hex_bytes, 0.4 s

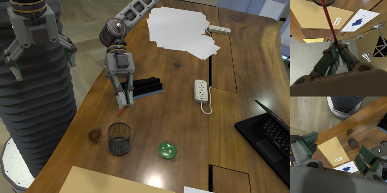R -217 348 447, 0 100 0, 84 0 54, 112. L -14 461 458, 24 49 -84, 94 9 32, 7. Camera 717, 6 69 72, 100 -9 0

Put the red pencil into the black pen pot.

8008008008008008000027A37348A992B64F98CFFD
